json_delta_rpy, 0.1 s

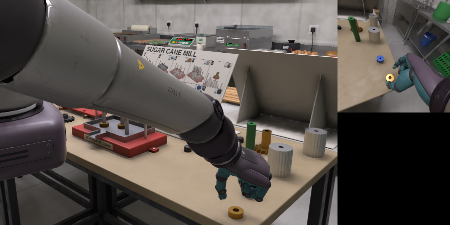R 439 -181 53, 15 35 -92, 92 -39 0, 28, tips 15 17 124, 15 76 126, 6 43 74, -10 40 66, -21 39 59. Base. Camera -14 -616 391, 53 80 -28, 83 -55 1

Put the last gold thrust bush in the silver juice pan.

{}
